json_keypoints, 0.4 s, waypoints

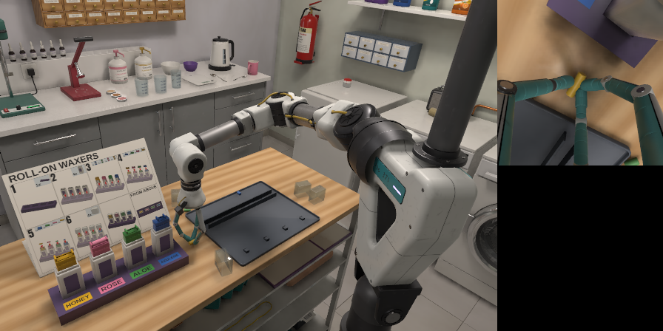R 426 -389 18, 0 0 -100, 59 -81 0, 6, tips 0 -15 199, 5 4 199, -4 4 199. Base. Camera 395 517 811, -13 -86 -49, -99 11 6
{"arm": {"points": [426.5, -388.7, 137.6, 418.8, -378.1, 17.7, 433.9, -398.9, 17.6], "thumb": [0.0, -15.0, 199.2], "index": [4.9, 4.1, 199.0], "middle": [-4.4, 4.3, 199.2]}, "base": [0.0, 0.0, 0.000]}

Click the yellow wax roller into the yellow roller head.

{"arm": {"points": [437.4, -381.0, 292.6, 431.2, -372.6, 172.6, 443.1, -389.0, 172.6], "thumb": [0.0, -4.6, 195.7], "index": [-5.2, -3.5, 194.0], "middle": [6.6, -3.4, 193.9]}, "base": [-0.1, -0.2, 0.000]}
